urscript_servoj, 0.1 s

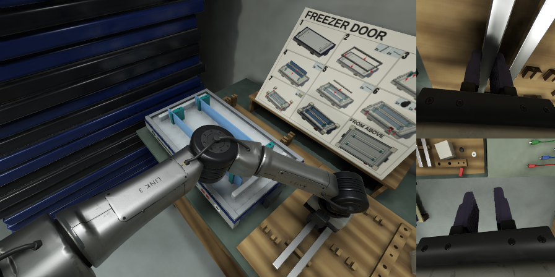R joints 122 78 -74 141 111 -104 66, 303 -321 383, 39 0 -92, -1 -100 0, 25. L joints 82 4 -100 65 -93 77 -126, 591 -30 29, 0 0 -100, -14 -99 0, 17. Torso joints 305. Base. Head 44 48. Camera 217 54 625, 48 46 -74, 69 -72 0
servoj([2.1277, 1.3572, -1.2902, 2.4567, 1.9330, -1.8164, 1.1532]) # right
rq_move(186) # right
servoj([1.4322, 0.0784, -1.7509, 1.1320, -1.6197, 1.3391, -2.2051]) # left
rq_move(208) # left
set_torso([0.305])
set_base([0.000, 0.000, 0.0000])
set_head([0.7610, 0.8401])

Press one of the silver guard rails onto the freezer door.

servoj([1.4465, 0.0839, -1.7447, 1.1476, -1.6127, 1.3512, -2.1974]) # left
rq_move(254) # left
set_head([0.7593, 0.8403])
